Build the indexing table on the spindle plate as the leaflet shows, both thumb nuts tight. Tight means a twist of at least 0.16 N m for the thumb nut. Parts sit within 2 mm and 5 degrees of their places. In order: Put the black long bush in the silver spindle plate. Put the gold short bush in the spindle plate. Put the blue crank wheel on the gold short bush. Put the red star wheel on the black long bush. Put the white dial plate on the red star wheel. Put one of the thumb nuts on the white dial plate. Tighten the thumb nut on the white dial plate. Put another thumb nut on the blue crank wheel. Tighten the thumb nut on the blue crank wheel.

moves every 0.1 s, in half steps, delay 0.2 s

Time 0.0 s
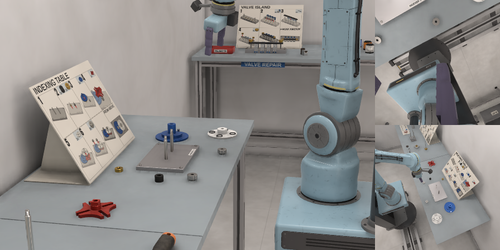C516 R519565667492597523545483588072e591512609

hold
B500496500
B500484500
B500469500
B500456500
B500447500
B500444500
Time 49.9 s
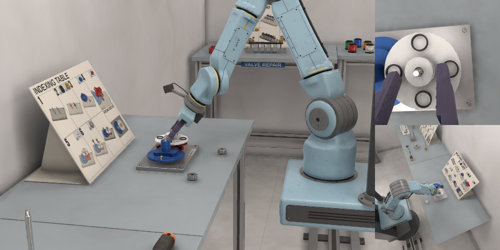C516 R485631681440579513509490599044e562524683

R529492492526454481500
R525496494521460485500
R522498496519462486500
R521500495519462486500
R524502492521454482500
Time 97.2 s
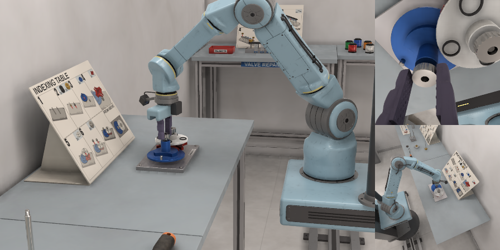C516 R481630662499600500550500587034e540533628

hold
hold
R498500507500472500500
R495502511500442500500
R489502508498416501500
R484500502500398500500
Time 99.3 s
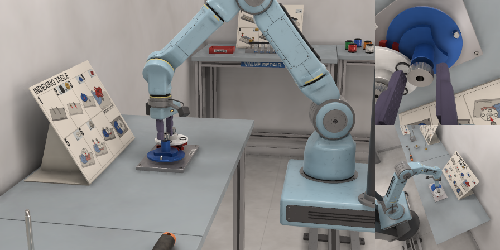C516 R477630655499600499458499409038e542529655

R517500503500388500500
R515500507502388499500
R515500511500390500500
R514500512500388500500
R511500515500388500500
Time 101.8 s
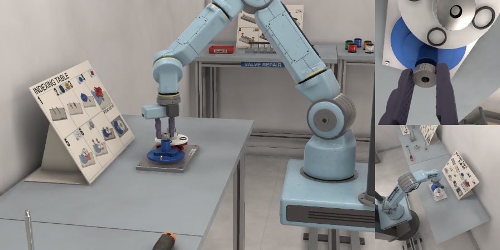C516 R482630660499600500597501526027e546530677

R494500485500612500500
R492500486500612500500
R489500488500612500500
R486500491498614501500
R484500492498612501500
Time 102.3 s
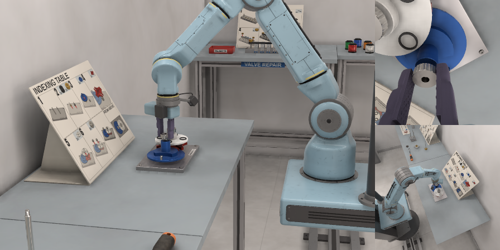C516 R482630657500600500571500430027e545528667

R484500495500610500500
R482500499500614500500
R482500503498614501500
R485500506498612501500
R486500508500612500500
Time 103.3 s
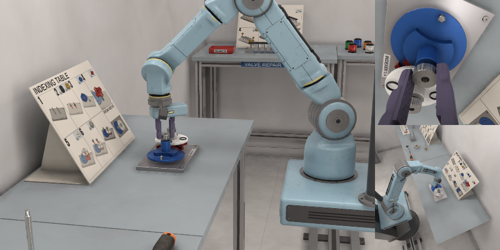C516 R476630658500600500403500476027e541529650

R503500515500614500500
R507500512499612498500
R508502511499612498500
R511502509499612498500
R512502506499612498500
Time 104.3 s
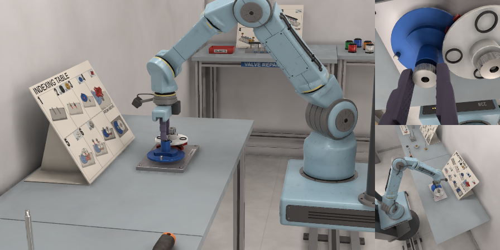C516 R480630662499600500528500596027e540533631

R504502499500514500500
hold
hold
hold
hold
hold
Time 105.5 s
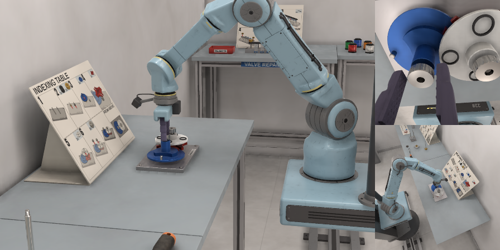C516 R479630664499600500504500600038e540532632

R484498492500390500500
R486500488498390501500
R489502485500388503500
R494500485501388502500
R497498482502388499500
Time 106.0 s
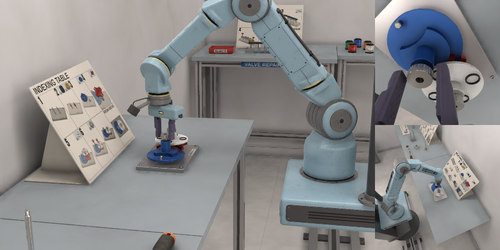C516 R475630661499600499415500553038e539531642

R499500481500388500500
R504500482500390500500
R508500484501388502500
R511500485501386502500
R513500488500388500500
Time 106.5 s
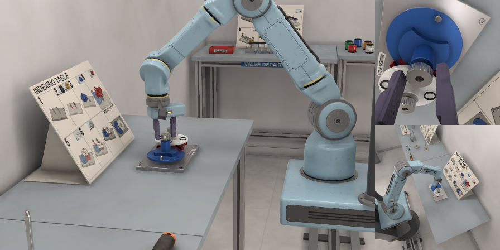C516 R475630657500600500413500452038e540530649

R516500491500388500500
R518500494500388500500
R519500499500390500500
R518500504500388500500
R518500507500390500500
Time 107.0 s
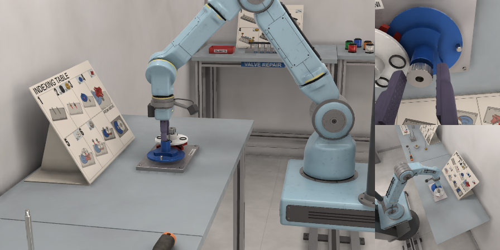C516 R479630654500600500500500400038e543528657

R516500508501388502500
R512500513501386502500
R511500515500388500500
R507500517500390500500
R503500518500392500500
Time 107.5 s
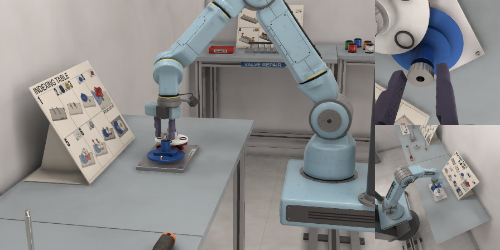C516 R483630657499600500587501450038e546527666

R499502518500394500500
R496502518500392500500
R493500515500394500500
R489500513500394500497
R487500509500408500500
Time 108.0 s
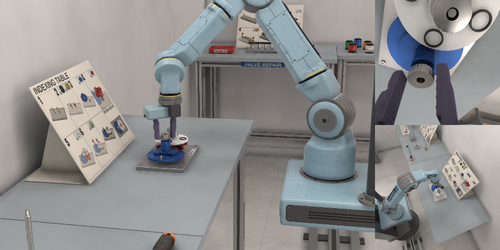C516 R483630661499600500588501548038e547529676

R490500503500430500486e491518531
R492500496500458500500
hold
R499500498500498500500
hold
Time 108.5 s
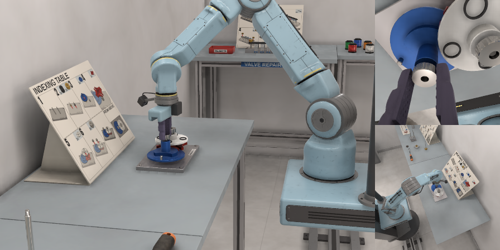C516 R480630662499600500541501591027e545533684

R500500500500500500495
hold
hold
R502500499500520500500
R505500496500548500500
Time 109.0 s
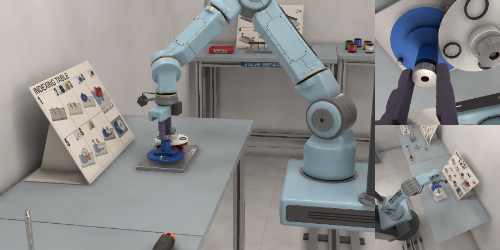C516 R480630662499600500541501591027e545533684

R505500494500576500500
R506500491499596498500
R506500488500604500500
R503500488500606500500
R501500487500608500500
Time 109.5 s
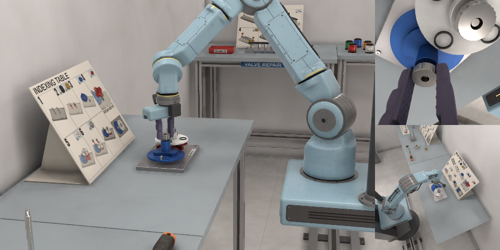C516 R482630661499600500587501550027e546531679

R498500487500610500500
R495500486500614500500
R493500488500612500500
R490500490500612500500
R489500491500614500500
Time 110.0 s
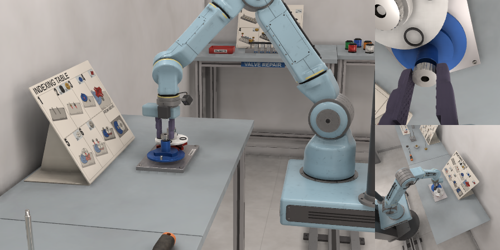C516 R482630657499600500587501451027e546528669

R487500492498612501500
R485500496498612501500
R484500499499612498500
R484500502499612498500
R486500505500612500500
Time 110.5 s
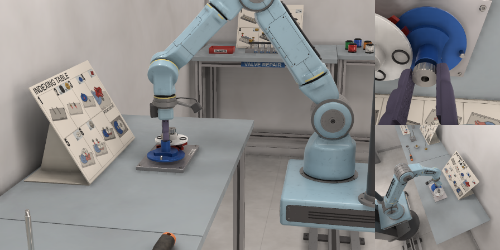C516 R479630656499600500500500400027e544528659

R488500507500612500500
R489500508500612500500
R491500511500612500500
R494500512500610500500
R497500512500612500500
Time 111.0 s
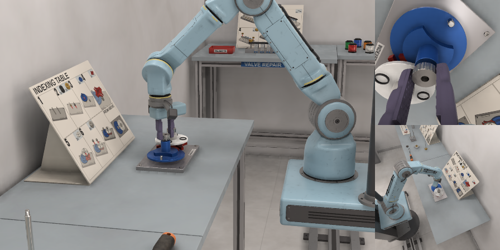C516 R476630657500600500413500451027e541529651

R499500513500612500500
R502500513500612500500
R505500511499610498500
R507500510499612498500
R509500509499612498500
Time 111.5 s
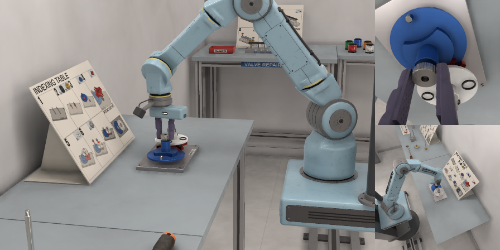C516 R476630661499600500414499551027e540530643

R512502506499612498500
R512502503499614498500
R513502501499612498500
R510502497500600500500
R508502497500578500500
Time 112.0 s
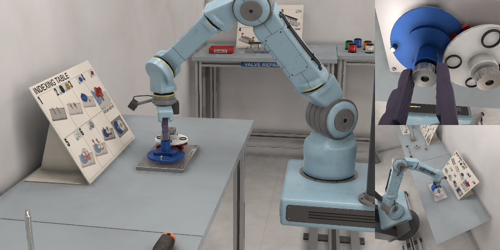C516 R479630662500600500502500600027e540532633

R505502496500548500511
R503502500500522500500
hold
hold
hold
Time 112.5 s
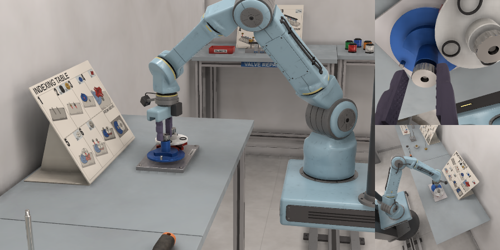C516 R481630662499600500551500586038e539534626

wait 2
R499498506500470500500
R494498509500440500500
R489500508500416500500
R484500502500396500500
R483500500500388503500
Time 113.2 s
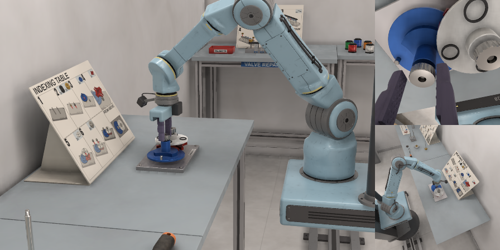C516 R480630663499600500531500595038e539533629

R482500496500388503500
R486500491501390502500
R488498487500388500500
R489498485500388500500
R491500484501388502500
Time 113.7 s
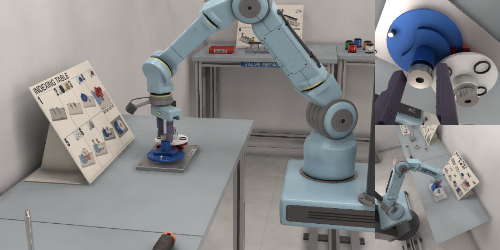C516 R476631663499600500435499576038e539531640

R497500482501390502500
R500500483500390500500
R504500482500386500500
R508500484501388502500
R512500486501388502500
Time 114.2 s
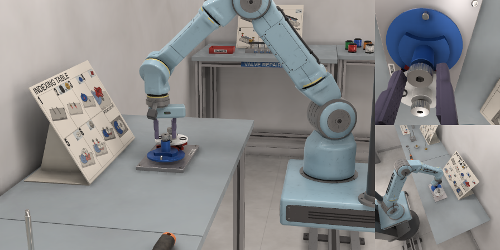C516 R474630658499600499402499481038e540530648

R513500488502390499500
R516500491500390500500
R516500495500390500500
R517500500501388502500e513494538
R518500501501386502500
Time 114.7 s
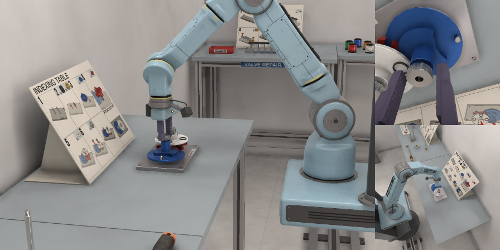C516 R477630654500600500468499405038e542528655

R518500507500388500500
R514500509500388500500
R514502512500388500500
R511500515500388500500
R505500516500390500500
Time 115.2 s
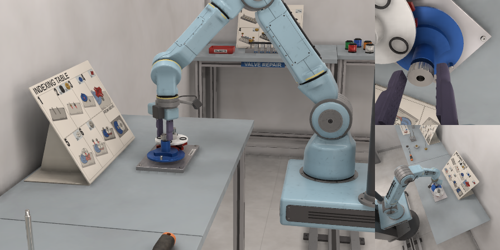C516 R482630655499600500567500426038e545527665

R503500518500392500500
R500500517500394500500
R497500517500392500500
R492502516500394500500
R491502514500396500497
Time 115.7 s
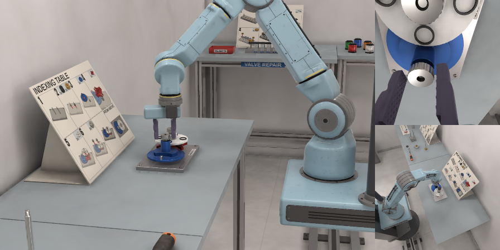C516 R483630660499600500598501519038e546529675

R489500508500408500500
R490500503500430500462
R492500499500460500500
R495500496500484500500
hold
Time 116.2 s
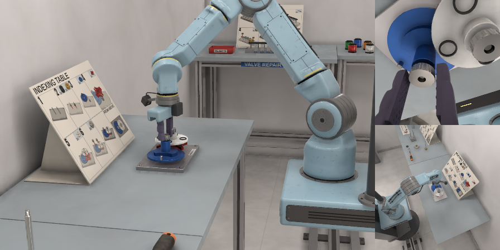C516 R481630662499600500548500588030e545533684

hold
R502500499500530500500
R505500496500562500500
R507500492500586500500
R506500491500598500500
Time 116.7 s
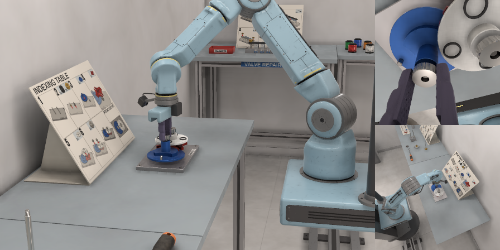C516 R481630662499600500548501588026e545533683

R506500488500608500500
R503500488500608500500
R501500487500610500500
R498500487498612501500
R495500486498610501500
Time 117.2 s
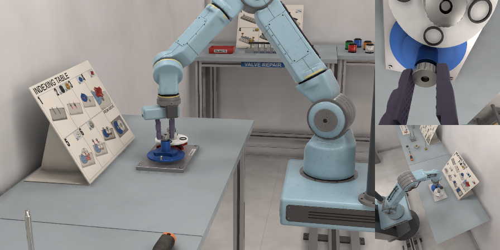C516 R482631659500600500599500515026e546529674

R493500488500608500500
R490500490500612500500
R489500491500616500500
R485500493500616500500
R485500496500616500500
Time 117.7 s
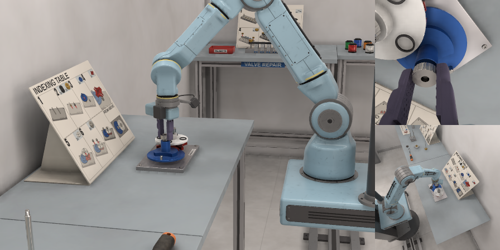C516 R481631656499600500562500422026e545528664

R486500501500616500500
R485500503498616501500
R486500505498618501500
R489500508497616500500
R490500510497616500500
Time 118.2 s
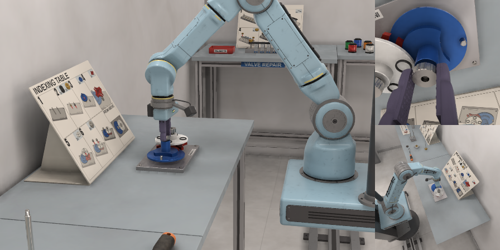C516 R478631656499600500458500409026e542528655

R494500512500616500500
R495500514500616500500
R498500514499618498500
R502500513499616498500
R504500512500614500500
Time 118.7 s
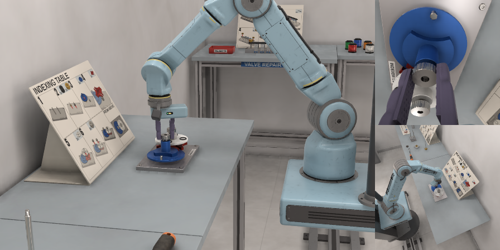C516 R476631659499600500400499495026e540530647

R507500510499616498500
R509500509499616498500
R512500506499616498500
R512500503499616498500e500506466
R511500502499604498500
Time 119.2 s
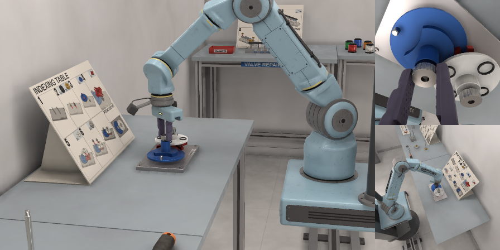C516 R477631662499600500451500587026e540531638

R509500499499580498500
R506500498499560498500
R503500498500546500500
R503500498498532501500
R502500499498518501500
